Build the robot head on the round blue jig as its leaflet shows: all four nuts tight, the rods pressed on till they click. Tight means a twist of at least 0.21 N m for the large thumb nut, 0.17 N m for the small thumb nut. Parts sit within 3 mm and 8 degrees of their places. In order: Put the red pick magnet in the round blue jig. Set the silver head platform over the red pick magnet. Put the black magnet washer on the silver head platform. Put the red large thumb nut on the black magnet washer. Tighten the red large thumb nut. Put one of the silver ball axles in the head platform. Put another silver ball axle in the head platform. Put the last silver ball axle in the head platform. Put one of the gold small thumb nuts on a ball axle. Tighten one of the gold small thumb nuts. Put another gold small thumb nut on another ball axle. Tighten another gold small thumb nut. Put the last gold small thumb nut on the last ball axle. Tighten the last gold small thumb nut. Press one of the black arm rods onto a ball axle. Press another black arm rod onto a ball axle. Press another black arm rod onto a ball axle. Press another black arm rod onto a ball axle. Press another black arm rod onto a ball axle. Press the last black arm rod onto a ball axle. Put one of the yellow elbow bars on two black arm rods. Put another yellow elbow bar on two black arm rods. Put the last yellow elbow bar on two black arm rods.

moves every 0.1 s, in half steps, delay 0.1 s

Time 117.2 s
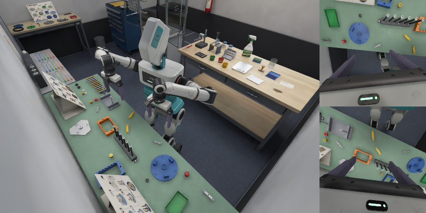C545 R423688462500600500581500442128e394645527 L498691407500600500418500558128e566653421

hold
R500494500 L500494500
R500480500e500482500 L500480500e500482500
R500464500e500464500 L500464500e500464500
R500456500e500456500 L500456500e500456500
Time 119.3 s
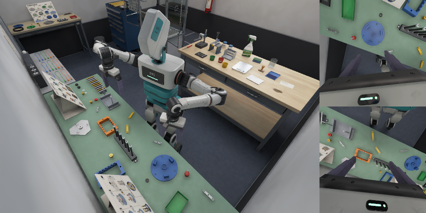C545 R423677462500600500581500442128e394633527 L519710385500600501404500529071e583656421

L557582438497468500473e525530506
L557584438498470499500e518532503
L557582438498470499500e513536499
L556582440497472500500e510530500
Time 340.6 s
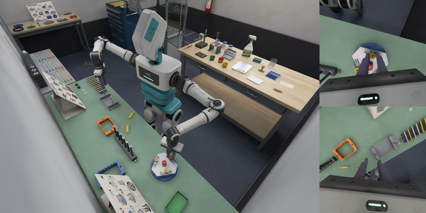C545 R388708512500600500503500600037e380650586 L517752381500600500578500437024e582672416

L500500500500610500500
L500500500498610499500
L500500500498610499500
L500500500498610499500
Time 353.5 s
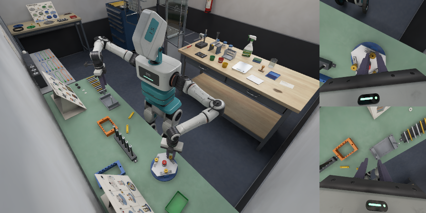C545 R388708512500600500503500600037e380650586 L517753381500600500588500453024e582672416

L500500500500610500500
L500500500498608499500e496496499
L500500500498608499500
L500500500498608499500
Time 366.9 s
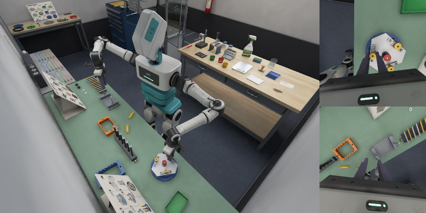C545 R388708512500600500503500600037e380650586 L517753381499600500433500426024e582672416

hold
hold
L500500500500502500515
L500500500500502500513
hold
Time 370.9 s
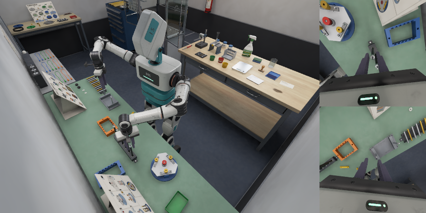C545 R388708512500600500503500600037e380651586 L452736390500600500409500459028e524660407

L500500500500500500472
hold
hold
hold
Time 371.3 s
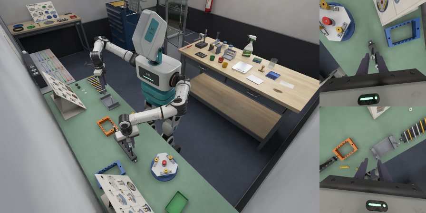C545 R388708512500600500503500600037e380651586 L452736390500600500409500459014e524660407

hold
hold
L500490500
L500470500
L500450500
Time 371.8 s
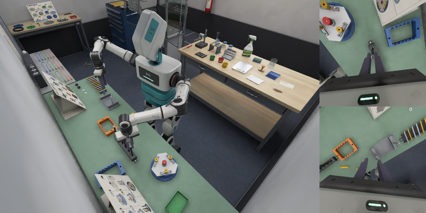C545 R388708512500600500503500600037e380651586 L452735390500600500409500459013e525659407

L500436500
L500436500
L500448500
L500468500
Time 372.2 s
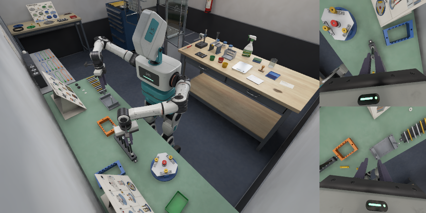C545 R388708512500600500503500600037e380651586 L452722389499600500409500459013e525654408

L499486502
hold
L500500500
hold
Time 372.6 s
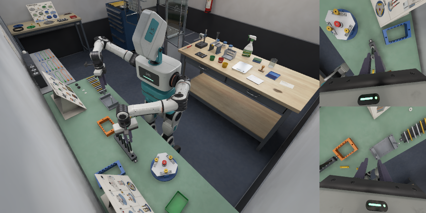C545 R388708512500600500503500600037e380651586 L452719390500600500409500459013e524654409

L511490495500498500500
L527472487500494500500
L550462475500488500500
L581468463500482500500
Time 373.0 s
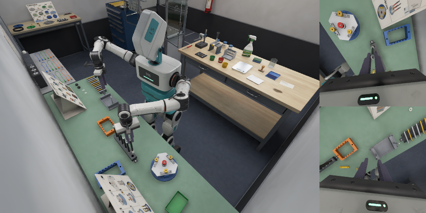C545 R388708512500600500503500600037e380651586 L458714387500600500411500454013e530652408

L602480451500476500500e582494496
L613490446501474498500e589500500
L616496446501472498500
L616498446501470498500
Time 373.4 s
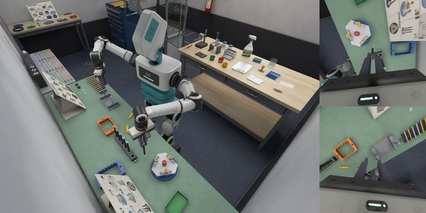C545 R388708512500600500503500600037e380650586 L481711376499600500422499438013e549652408

L615500447500470497500
L610502447498472499500
L602508451498476499500
L588512457501482498500
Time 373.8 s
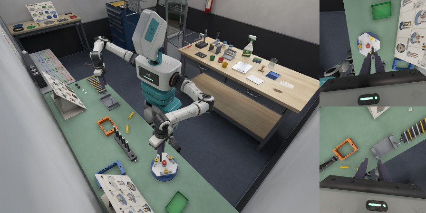C545 R388708512500600500503500600037e380651586 L506712364499600500436499423013e564657410

L564516470501488498500e529510508
L541520481498492499500e521504508
L520516490e512504504
L508508496
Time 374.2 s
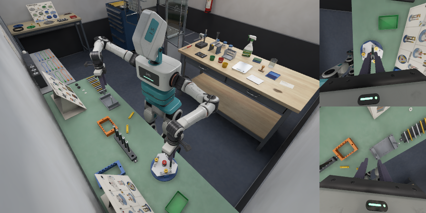C545 R388708512500600500503500600037e380651586 L516715360500600500441500419013e569659412

hold
hold
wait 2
L497510500
L497520500
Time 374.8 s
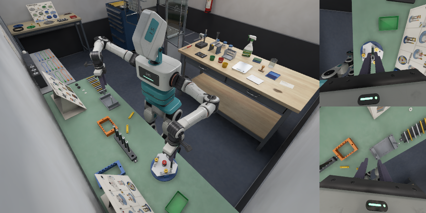C545 R388708512500600500503500600037e380651586 L516716359500600500441500419013e569659411

L497522500
L496520499500498500500
L498518499
L500516500
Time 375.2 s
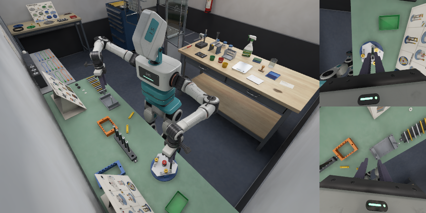C545 R388708512500600500503500600037e380651586 L515720359500600500442500418013e569661411

L500514500
L500514500
L500514500
L500514500
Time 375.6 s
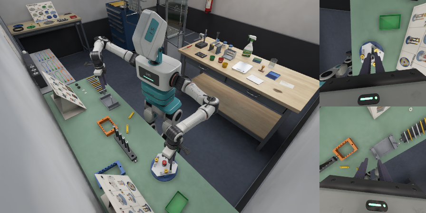C545 R388708512500600500503500600037e380650586 L515723359500600500442500418013e570662411

hold
hold
hold
L498504499
L498498499
